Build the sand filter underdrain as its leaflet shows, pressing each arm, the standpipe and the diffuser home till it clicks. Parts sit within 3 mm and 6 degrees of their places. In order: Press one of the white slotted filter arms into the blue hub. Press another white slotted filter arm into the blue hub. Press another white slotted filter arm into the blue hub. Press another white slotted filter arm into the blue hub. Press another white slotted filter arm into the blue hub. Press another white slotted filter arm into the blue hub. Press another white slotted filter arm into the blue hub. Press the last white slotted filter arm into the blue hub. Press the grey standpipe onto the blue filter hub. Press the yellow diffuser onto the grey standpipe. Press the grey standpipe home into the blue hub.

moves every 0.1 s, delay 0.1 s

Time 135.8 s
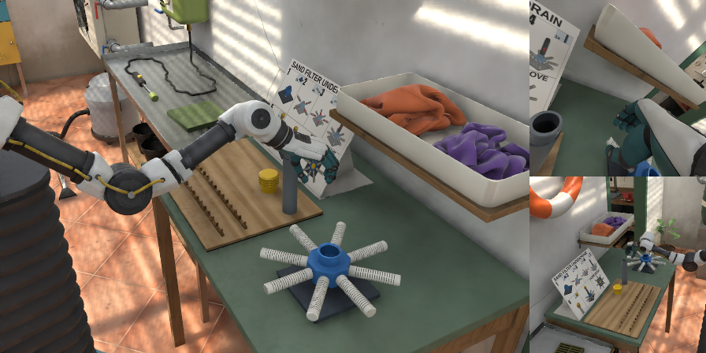C532 R528660514519598507598480508040t515519624i521574625m504574625r487575622l472577609e425645478

R475463542495483508500l500503500
R477469540495482508500
R480479535495483508500l500502500
R485494526496486506500
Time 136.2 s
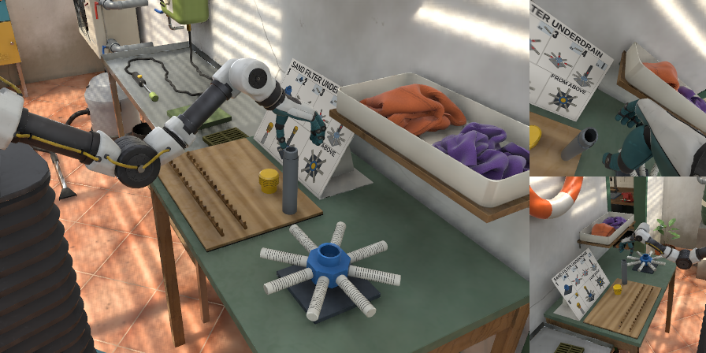C532 R518645531507600504595492532062t515508624i521585625m504585625r487586621l472587609e428636491

R492507514497491504500
R496512504
R498507500
R498501500
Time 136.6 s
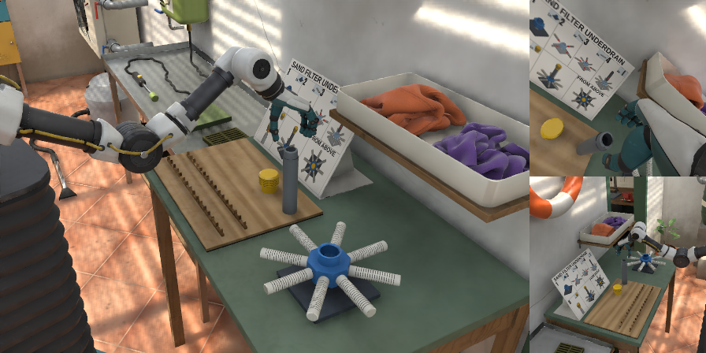C532 R514647538500600500589500545062t515508624i521585625m504585625r487586621l472588609e428632496

hold
R498498501500499500500
hold
hold
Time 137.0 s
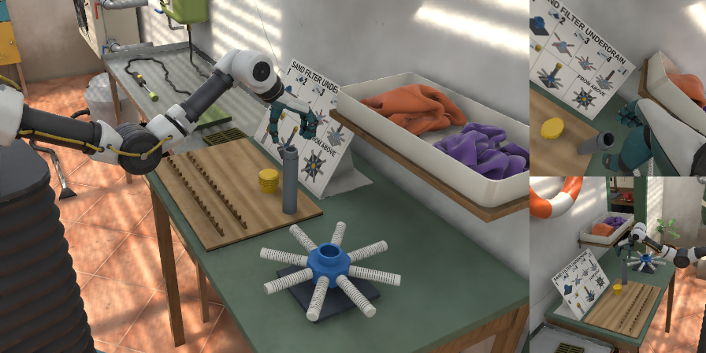C532 R514648538500600500589500545062t515508624i521585625m504585625r487586621l472588609e428633496

hold
hold
R499511499
R500524499
R500532499
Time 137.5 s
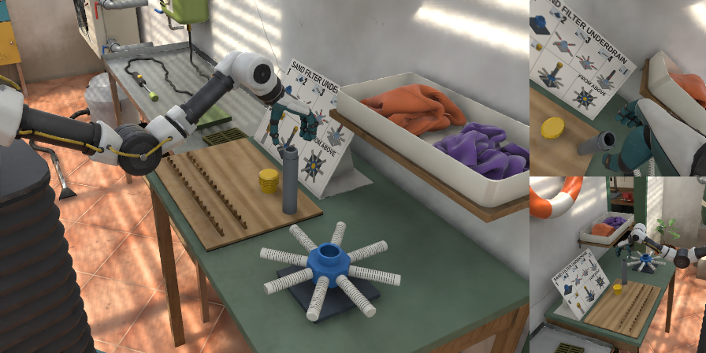C532 R514651538500600500589500546062t515508624i521585625m504585625r487586621l472588609e428633495

R500528499
R499524499
R498518500
R497513500
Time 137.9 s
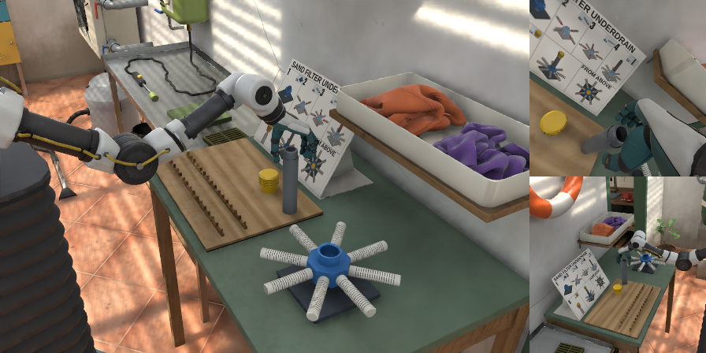C532 R515662538500600500589500545062t515508624i521585625m504585625r487586621l472588609e425638493

R497509500
hold
hold
hold
